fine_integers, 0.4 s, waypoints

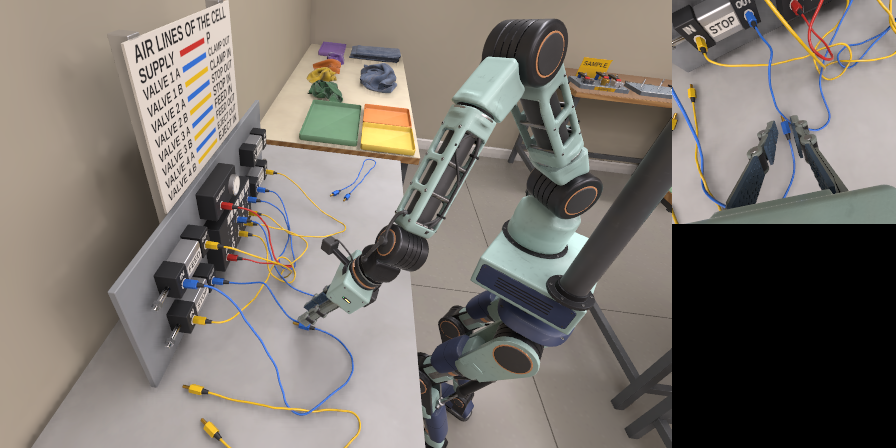R 317 478 61, 49 20 -85, 38 -92 0, 25. Base. Camera 3 850 692, 46 -63 -62, -76 -64 8
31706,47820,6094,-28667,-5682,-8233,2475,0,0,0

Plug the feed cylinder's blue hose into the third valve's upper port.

31754,47922,2408,-28476,-6220,-8173,1938,-1,-1,0
